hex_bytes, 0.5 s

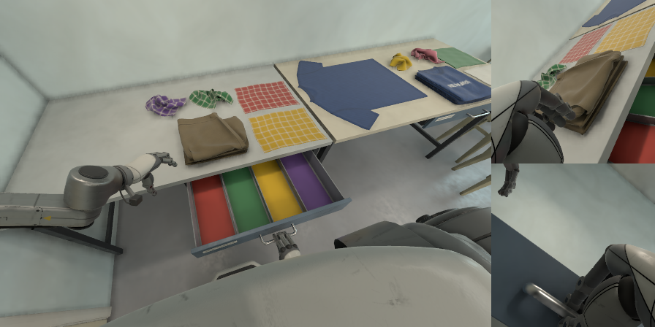R 123 754 182, -25 47 85, -13 -89 45, 0, tips 16 37 133, 23 50 134, 6 49 133, -11 52 131. L -277 537 321, 6 98 16, -32 17 -93, 97, tips 9 5 133, 25 -107 135, 6 -107 135, -12 -108 131. Base. Head -17 54. Camera 1469, 0 82 58, 100 0 0

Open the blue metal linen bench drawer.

7EF7C0776800800800FFF7FE8047F4800800800800800800800800800800800800800800800121800800800800800800800800800800800800800800800800800
